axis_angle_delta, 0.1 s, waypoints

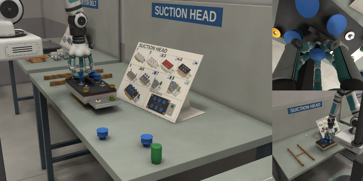R 375 31 135, 1 0 -100, -45 -89 0, 35, tips 0 -25 146, 22 -7 146, 15 21 147, -15 21 147, -26 -8 146. Base. Camera -186 -1327 526, 51 80 -31, 84 -54 0

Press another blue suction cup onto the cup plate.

position: 0.0 0.0 -0.6; rotation: 0.01 0.00 -1.00 12.9; gripper: 2.0; thumb: 0.0 0.4 -0.1; index: -0.6 0.3 -0.2; middle: -0.4 -0.6 -0.3; ring: 0.5 -0.5 -0.3; little: 0.5 0.1 -0.2
base: 0.0 0.1 0.0
